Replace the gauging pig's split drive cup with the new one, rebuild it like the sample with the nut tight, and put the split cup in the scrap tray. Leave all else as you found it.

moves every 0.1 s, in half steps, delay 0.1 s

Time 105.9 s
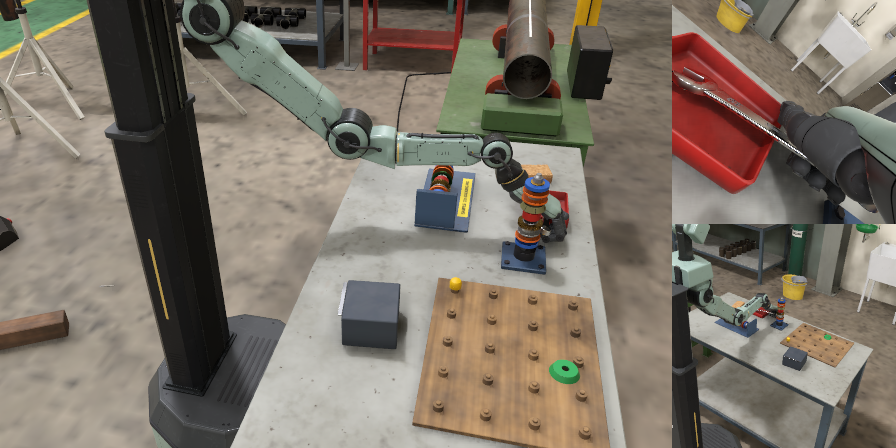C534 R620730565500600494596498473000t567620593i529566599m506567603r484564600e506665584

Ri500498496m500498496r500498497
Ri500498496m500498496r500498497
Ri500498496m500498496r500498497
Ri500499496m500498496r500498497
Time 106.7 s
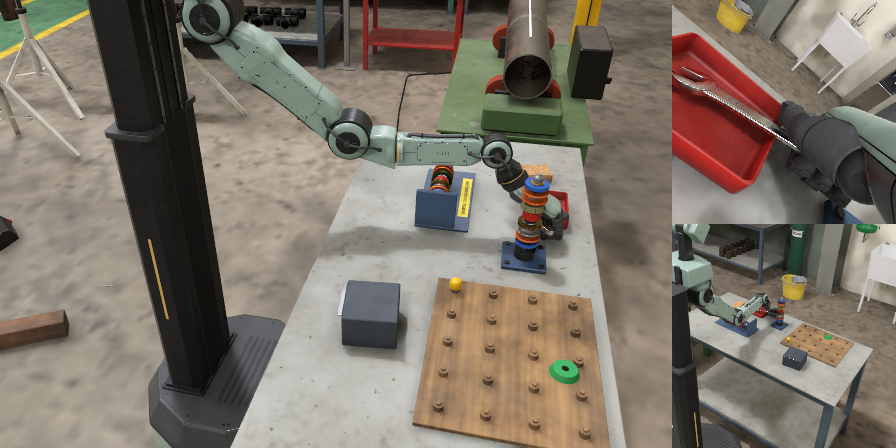C534 R620730565500600494596498473000t567620593i529562590m506563593r484560593e506665584

Ri500499497m500499496r500499497
Ri500499497m500499496r500499497
Ri500499497m500499496r500499497
Ri500499497m500500496r500499497
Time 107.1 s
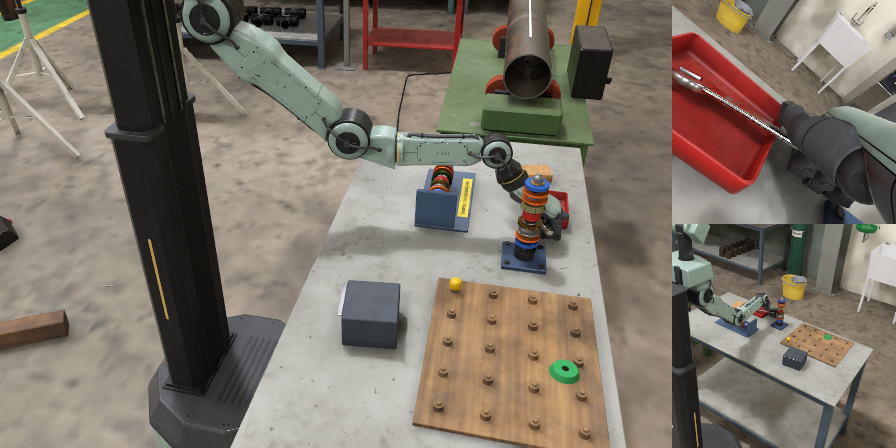C534 R620730565500600494596498473000t567620593i529560586m506561587r484559588e506665584

Ri500499497m500500496r500499497
Ri500500497m500500496r500499497
Ri500500497m500500497r500499497
Ri501500497m500500497r500500497
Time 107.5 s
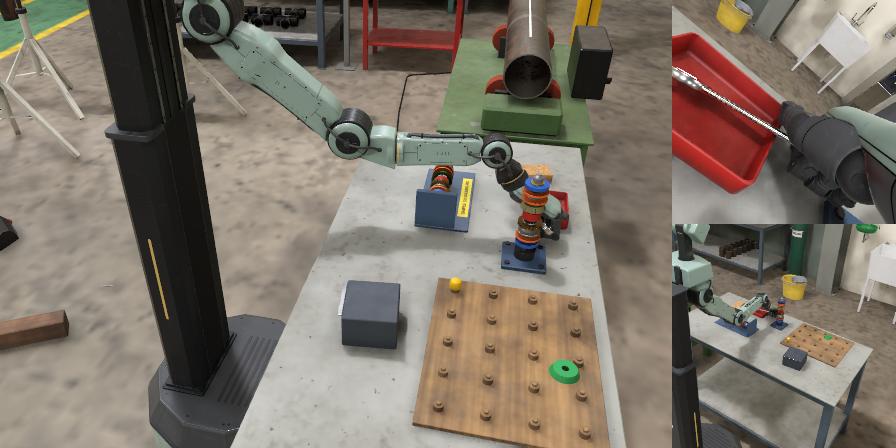C534 R620730565500600494596498473000t567620593i529560584m506561583r484558585e506665584

Ri501500497m500500497r500500497
R500498500i500500497m500500497r500500497
R500486500i500500497m500500497r500500497
R500472500i500500497m500500497r500500497
